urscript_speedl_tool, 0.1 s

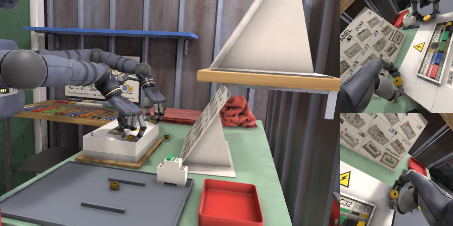R -117 268 949, 1 100 0, 95 -1 -33, 34, tips 15 22 124, 23 71 125, 7 72 125, -10 40 66, -21 40 59. L -59 270 1217, -1 100 0, -66 -1 75, 34, tips 15 -22 125, 24 -71 125, 7 -71 125, -10 -40 66, -21 -39 60. Base. Camera 1192, 1 19 98, 100 -5 0

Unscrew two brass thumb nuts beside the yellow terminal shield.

speedl(in_tool([-0.001, 0.004, 0.002, -0.07, 0.01, 1.59]), a=5) # right
rq_move(165) # right
set_thumb([0.000, 0.000, 0.000]) # right
set_index([0.000, 0.000, 0.000]) # right
set_middle([0.000, 0.000, 0.000]) # right
set_ring([0.000, 0.000, 0.000]) # right
set_little([0.000, 0.000, 0.000]) # right
speedl(in_tool([-0.007, 0.002, -0.002, -0.03, -0.01, 1.53]), a=5) # left
rq_move(165) # left
set_thumb([0.000, 0.000, 0.000]) # left
set_index([0.000, 0.000, 0.000]) # left
set_middle([0.000, 0.000, 0.000]) # left
set_ring([0.000, 0.000, 0.000]) # left
set_little([0.000, 0.000, 0.000]) # left
set_base([0.000, 0.000, 0.00])
